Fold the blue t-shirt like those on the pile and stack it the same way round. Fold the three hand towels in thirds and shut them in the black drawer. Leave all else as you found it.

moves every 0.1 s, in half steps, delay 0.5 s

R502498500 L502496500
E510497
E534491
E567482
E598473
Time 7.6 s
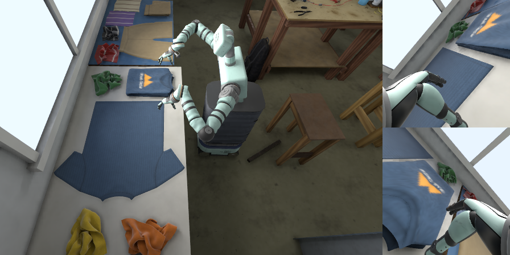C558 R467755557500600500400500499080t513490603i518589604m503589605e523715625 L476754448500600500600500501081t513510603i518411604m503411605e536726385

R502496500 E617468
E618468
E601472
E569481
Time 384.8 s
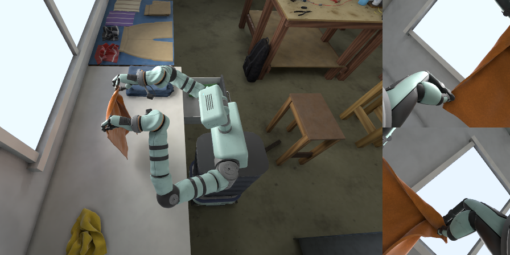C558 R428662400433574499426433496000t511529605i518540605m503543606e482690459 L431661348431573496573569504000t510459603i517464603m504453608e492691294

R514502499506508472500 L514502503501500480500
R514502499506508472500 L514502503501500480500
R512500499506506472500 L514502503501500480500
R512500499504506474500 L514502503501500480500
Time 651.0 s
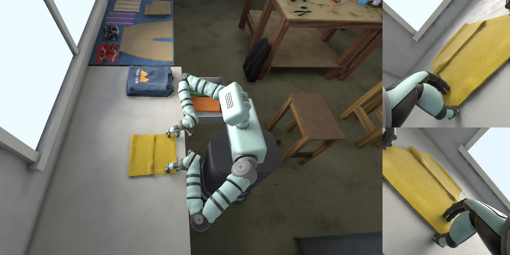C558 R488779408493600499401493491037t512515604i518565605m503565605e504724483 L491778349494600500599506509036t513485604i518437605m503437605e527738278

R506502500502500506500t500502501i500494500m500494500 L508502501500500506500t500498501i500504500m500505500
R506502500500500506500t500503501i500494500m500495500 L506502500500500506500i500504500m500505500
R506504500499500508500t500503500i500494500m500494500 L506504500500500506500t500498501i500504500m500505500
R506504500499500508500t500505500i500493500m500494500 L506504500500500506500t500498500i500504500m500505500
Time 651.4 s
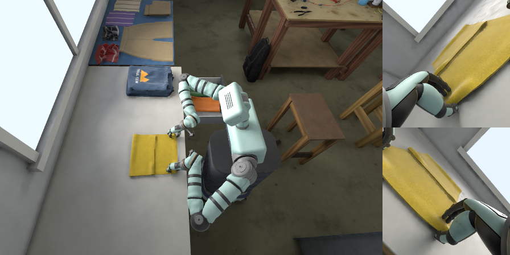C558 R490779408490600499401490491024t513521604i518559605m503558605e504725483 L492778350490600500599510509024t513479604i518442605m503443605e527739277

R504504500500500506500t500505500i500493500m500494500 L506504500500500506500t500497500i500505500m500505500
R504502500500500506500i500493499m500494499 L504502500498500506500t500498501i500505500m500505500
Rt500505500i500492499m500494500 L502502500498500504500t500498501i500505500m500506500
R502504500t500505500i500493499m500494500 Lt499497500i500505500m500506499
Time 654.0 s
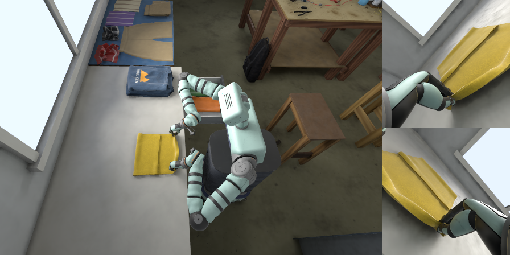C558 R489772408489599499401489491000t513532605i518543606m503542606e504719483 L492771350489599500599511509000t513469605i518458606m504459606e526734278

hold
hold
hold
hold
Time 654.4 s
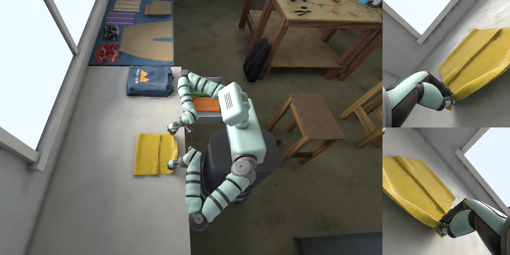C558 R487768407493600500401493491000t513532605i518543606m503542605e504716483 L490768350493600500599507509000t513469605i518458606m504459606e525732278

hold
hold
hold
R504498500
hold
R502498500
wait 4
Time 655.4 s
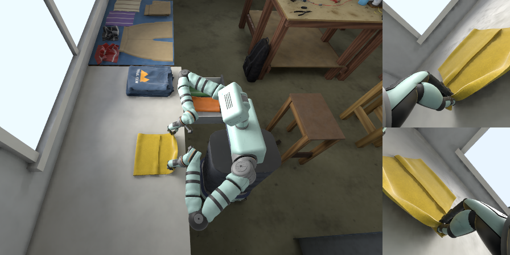C558 R487768407493600500401493491000t513532605i518543606m503542605e504717483 L490768350493600500599507509000t513469605i518458606m504459606e525732278

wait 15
R496484502500500496500 L496482498500500496500
R490470503501500492500 L488468495501500492500
R484464503499502492500 L482462497501502490500
R478466502499502490500 L478464498501502490500
R474470502501500488500 L474468498501500490500
R470472500501500488500 L470472498501500488500
R466476499501500488500 L466474497501500486500
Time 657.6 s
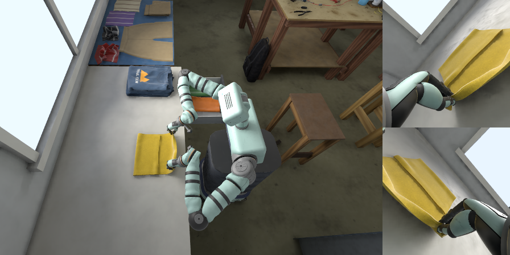C558 R486767408495600500400495492000t513532605i518543606m503542605e504716484 L489766349495600500600505509000t513469605i518458606m504459606e525730278

R462478501501500486500 L462478497501500486500
R458480499501500484500 L458480495501500486500m501514492
R456484497501500484500 L454484494501500486500
R452492496501500486500 L452490494501500486500
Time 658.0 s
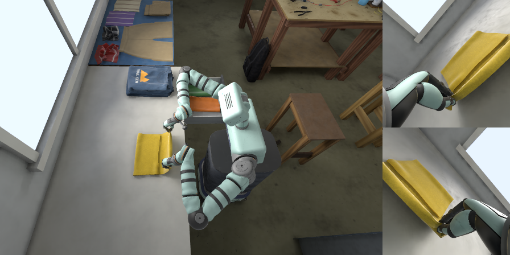C558 R480759408505600500400505492000t513532605i518543606m503542605e506710485 L483758349505600501600495508000t513469605i518458606m504459606e523724279

R452498496501500488500 L452496494501500486500
R452504496501500488500 L452504496501500488500
R452510496501500488500 L452508496501500488500e479522533
R454514496501500490500 L454510496501500490500
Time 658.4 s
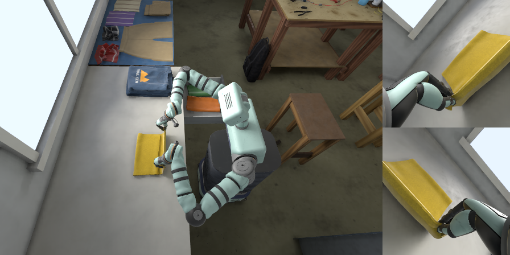C558 R472756408516599501402516492000t513532605i518542606m503541605e505709483 L475755348516599501598484508000t513469605i518458606m503460606e521722281

R456516497501500490500 L456514497501500490500
R460518499501500492500 L460522495501500492500
R466524499500500494500 L466526495500500494500
R470528500500500494500 L470528498500500494500
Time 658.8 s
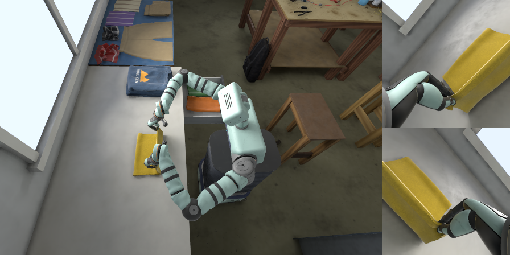C558 R460757407528596502404528492000t513531605i518542606m503541605e501712476 L463755347528596502596472507000t513469605i518458606m503460606e516724288

R474530500500500494500 L472530498500500496500
R478532498502500496500 L476530498500500496500
R480530498502500498500 L482530497498500496500
R484530501500500498500 L486530497
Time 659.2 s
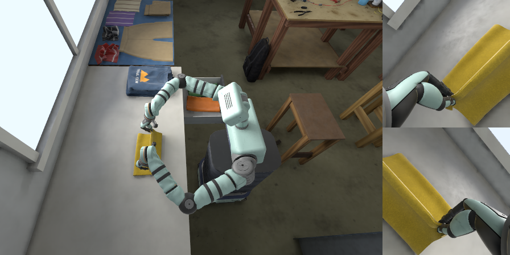C558 R452761406534594502406534492000t513531605i518542606m503541605e499714471 L454759346535594503593465507000t513469605i518458606m503461606e513726293

R488528501500500496500 L488526499500500498500
R494514502 L494514500
hold
hold
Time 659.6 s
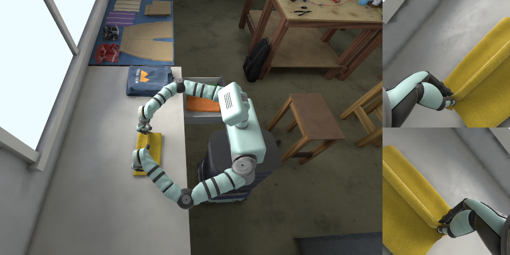C558 R446768406539592503408539493000t513531605i518542606m503541605e497719466 L448766346539592504592460507000t513469605i518458606m503461606e511729299

hold
Rm501488493
Rt503526487i498485492m501496496 Lt503474487i498515492m501504496
Rt501502497i500507500m500511500 Lt500497497i499495499m500489499
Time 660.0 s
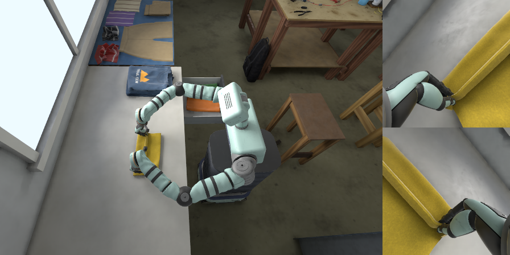C558 R443773406541591503409541493000t513531605i518542606m503541605e496723462 L445771346541591504591459507000t513469605i518458606m503461606e510732302

Rt500486499i500518500m500521500 Lt499514500i500481500m500479500
Rt500481500i499518500m500519501 Lt499518500i500482500
Ri499516499m500513500 Lt499518500i500483499m500485500
Rt500492500i500507499m500505500 Lt500508500i500493499m500493500
Rt500498500 Lt500502500i500498500m500497500
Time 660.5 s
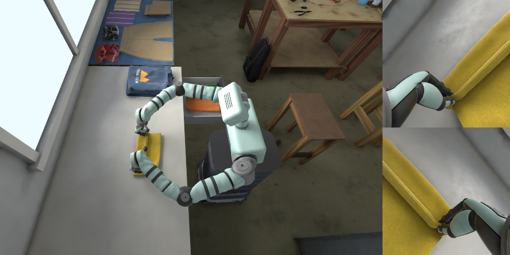C558 R443773406541591503409541493000t513531605i518543606m504542605e496723462 L446771346541591504591459507000t513469605i518457606m504460606e510732302

hold
Ri500499500 Li500501500
Li500501500
hold
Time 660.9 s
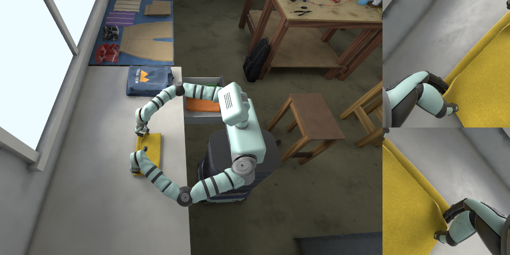C558 R443773406541591503409541493033t513517604i517562606m504562605e496723462 L446771345541591503591459507032t513483604i518438606m504439605e510732302

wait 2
R500498498499500510500 L500498502499498508500
R496496494499500518500 L496500504499498518500
R492496493498500520500 L492500503498500520500
R487496493499500518500 L488498503499500518500
R483496493499500518500 L482494503499500518500
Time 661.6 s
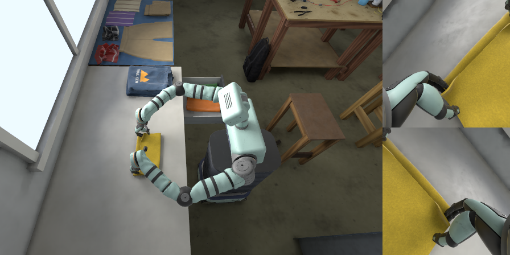C558 R443773406541591503409541493036t513514604i518563605m504564605e496723462 L446771345541591504591459507036t513485604i518436605m504436605e510732302

R478494494499500516500 L480492502499500516500
R478490494499500516500 L482492503499500516500
R483488493499500514500 L482492503499500516500
R487486493499500510500 L484488503499500512500
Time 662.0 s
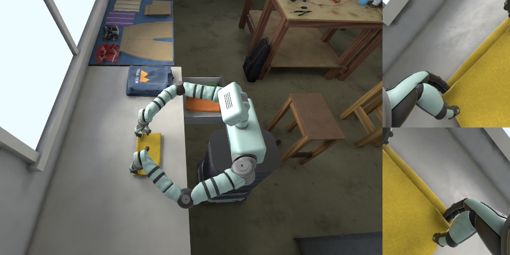C558 R441773405530596502405530493036t513514604i518563605m504564605e497723464 L443772346530595503595470508036t513485604i518436605m504436605e511734300

R490482493499500508500 L488484503
R492478493498500506500 L492480505500500504500
R494476496498500506500 L493476508500500506500
R496476496 L496474506500500506500
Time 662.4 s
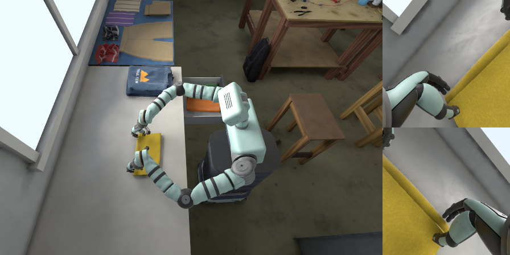C558 R435772403518598502402518492036t513514604i518563605m504564605e497724464 L438771347518598502598482508036t513485604i518436605m504436605e511735300

R496476496500500504500 L496476504500500504500
R498482496 L498484502
R502492498
hold
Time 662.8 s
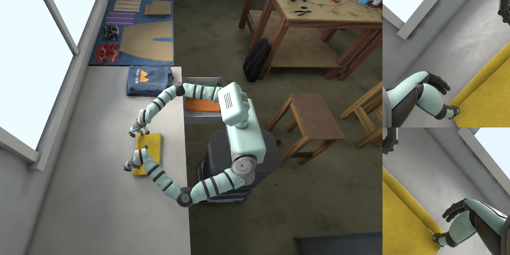C558 R432768401512599500401512492036t513514604i518563605m504564605e496723462 L435767348513599501599487508036t513485604i518436605m504436605e510733302

hold
R510504503t500497500i500504500m500503500 L510504503t500503500i500497500m500497500
R516514503502502500500t500492500i500509500m500509500 L516514503500502500500t500508500i500491500m500492500
R518520501502504500500t500488500i500513500m500512500 L518520503500504500500t500511500i500488500m500489500
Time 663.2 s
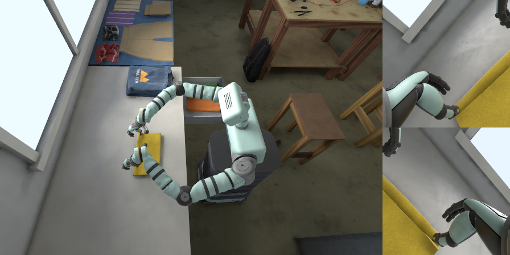C558 R431765401511599500401511492036t513514604i518563605m504564605e496721462 L434765348511599501599489508036t513485604i518436605m504436605e509732303

R518522501500504500500 L518522501500504500500
R516524501i500505500 L514524501i500496500
R514526501 L512526501
R510526501 L510524501m500499500
R508522501 L508522501
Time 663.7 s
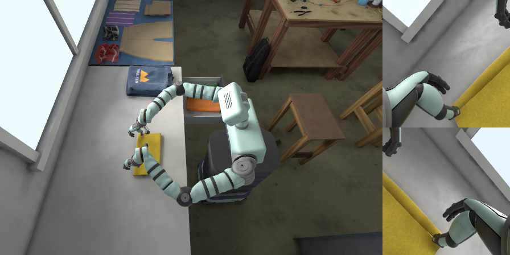C558 R433767401511599501401511493043t513512604i518567605m504567605e496722463 L435766349511599501599489507043t513488604i518433605m503433605e510733302

R504510500 L506512500
hold
hold
hold
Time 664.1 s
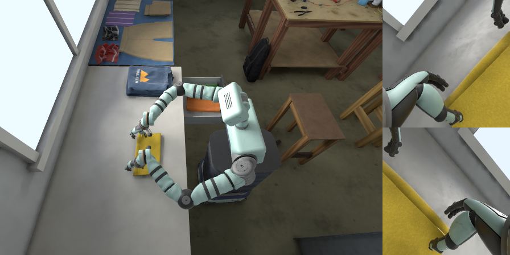C558 R436773401510599501401511495061t513502604i518577605m504576605e497725464 L438772349511599501599489506059t513496604i518424605m503425605e512737300

hold
R504498500 L502498500
R504500500 L502500500
R504502500 L504502500
R504504500 L504504500
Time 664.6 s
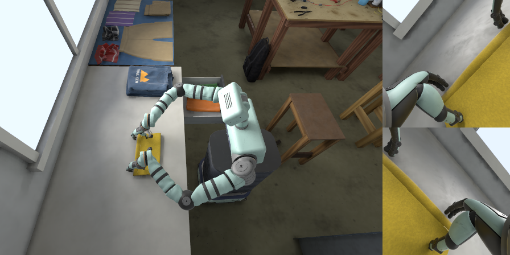C558 R436776401511599501401511495062t513502604i518577605m504576605e497727464 L439776349511599501599489506060t512497604i518424605m503424605e512739299

R502506500 L504504500
R502506500 L504506500
R504504502 L502506500
R504504502
hold
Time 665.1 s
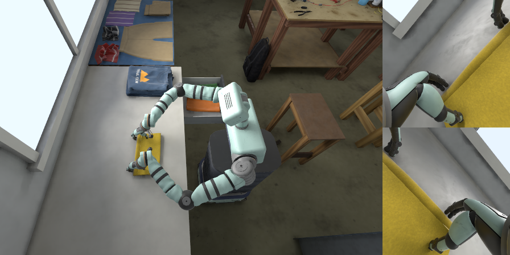C558 R437777401511599501401511495062t513502604i518577605m504576605e497727465 L439777349511599501599489506060t512497604i518424605m503424605e512739299

L502504500
R502504500
hold
Rm500500501 L502506500t501501500
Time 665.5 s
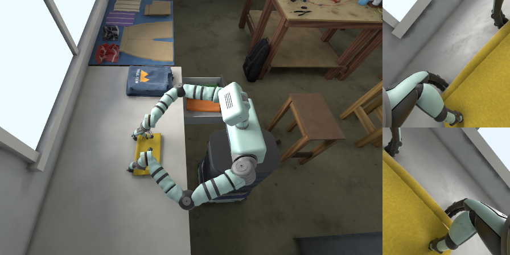C558 R437778401511599501401511495062t513502604i518577605m504577605e497728464 L439778349511599501599489506060t512497604i518424606m503425605e512740299

Rt499499500
L502504500500500500500
R500504502t500503500i500496500m500497500 Lt500497500i500502499m500503500
R490504501500500494500t500506500i500494500m500495500 L492504499500500494500t500494500i500504500m500505500
R480504500501500490500i500494500m500495500 L482504499501500490500i500505500
R480504500501500488500t500506500i500494500m500495500 L480504498501500488500t500494500i500506500m500505500
R484504501501500486500t500506500i500495500m500495500 L484506499501500486500t500494500i500505500m500505500
R486506501501500486500i500496501m500496501 L486506499501500486500t500494500i500505500m500504500
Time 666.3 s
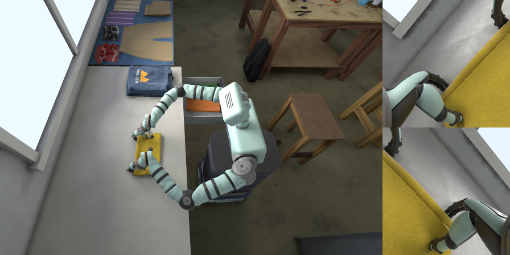C558 R437778401510599501401510495062t513502604i518577605m503576605e497728464 L439778349510599501599490506060t513497604i518425605m503425605e512740300

R488508501501500486500t500505500i500496501m500496501 L490506499499500486500t500495500i500504501m500504501
R492508499503500484500t500505500i500497501m500496501 L492506499499500484500t500495500i500503501m500504501
R492508499503500484500t500505501i500497501m500496501 L492508499501500484500t500495500i500503501m500503501
R494508502501500484500t500505500i500497500m500496500 L494508500501500484500t500495500i500503500m500504500
